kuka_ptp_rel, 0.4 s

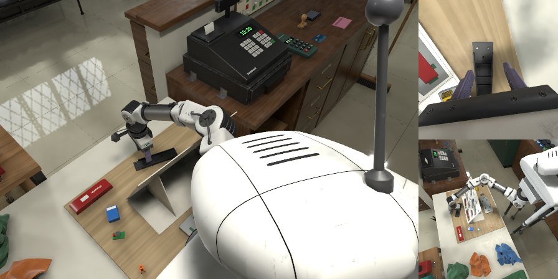R joints 53 102 -120 73 112 -66 113, 812 -230 62, 1 0 -100, 98 -20 1, 62. Torso joints 679. Base. Camera 122 163 1004, 43 -49 -75, -75 -66 0

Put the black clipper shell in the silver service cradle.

PTP_REL {A1 3.48, A2 1.43, A3 -1.95, A4 3.00, A5 0.68, A6 2.29, A7 9.52}
